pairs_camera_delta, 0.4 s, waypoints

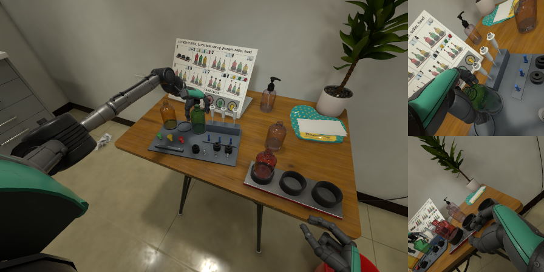R 262 221 446, -50 -48 72, 86 -40 33, 15, tips 15 32 124, 23 61 125, 6 62 125, -10 40 66, -22 39 60. L -26 -92 743, 6 70 71, -82 44 -37, 71, tips 15 -3 125, 24 -89 126, 6 -89 125, -10 -41 66, -21 -39 59. Base. Head 27 39. Camera 1303, -5 -71 -71

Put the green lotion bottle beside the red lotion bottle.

R: position x=+0 y=+0 z=+0 grip=+1 thumb thumb_x=+0 thumb_y=+0 thumb_z=+0 index index_x=+0 index_y=+0 index_z=+0 middle middle_x=+0 middle_y=+0 middle_z=-1 ring ring_x=+0 ring_y=+1 ring_z=+0 little little_x=+0 little_y=+0 little_z=+0 | L: position x=+0 y=+0 z=+0 rotation rx=+0.9 ry=-0.2 rz=-0.1 grip=-11 thumb thumb_x=+0 thumb_y=-4 thumb_z=+0 index index_x=+0 index_y=+6 index_z=+0 middle middle_x=+0 middle_y=+8 middle_z=+0 little little_x=+1 little_y=+0 little_z=+0 | base forward=+0 left=+0 turn_left=+0.0
